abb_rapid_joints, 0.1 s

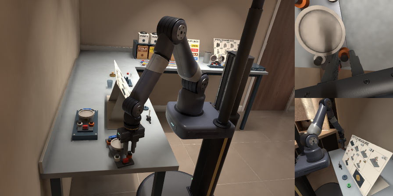R joints -33 49 96 0 35 103, 416 233 45, 0 0 -100, -94 -35 0, 25. Torso joints 593. Base. Camera 554 989 676, -22 -88 -43, -98 19 11
MoveAbsJ [-33.1,48.8,95.8,0.2,35.4,102.6], vmax, fine, tool0;
g_MoveTo 24.5;
Set_torso [593.4];
Set_base [0.0,0.0,0.0];

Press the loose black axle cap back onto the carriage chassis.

MoveAbsJ [-33.0,49.3,95.8,0.2,34.9,102.5], vmax, fine, tool0;
Set_base [0.1,-0.1,0.0];
